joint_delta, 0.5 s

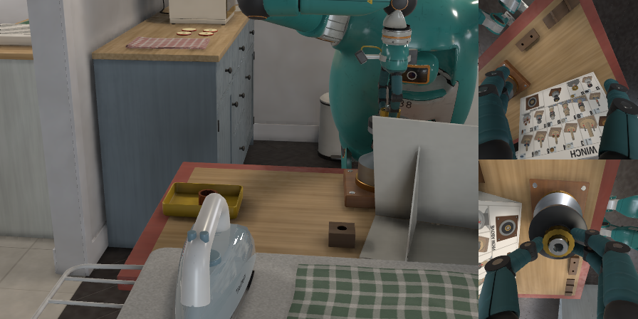R joints 113 69 -74 120 107 -89 -100, 408 -148 202, 0 0 -100, -100 6 0, 34, tips 0 -27 145, 12 24 146, -12 24 146. L joints 118 62 -66 95 -71 105 106, 479 151 303, 0 0 -100, 75 67 0, 126, tips 0 75 145, 12 -74 147, -12 -74 147. Torso joints 434. Camera 1777 -532 610, -93 4 -35, 4 100 0

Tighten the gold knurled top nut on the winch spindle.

R508504491504503504737485t500529488i500478492m500478492 L500500500501500500501500
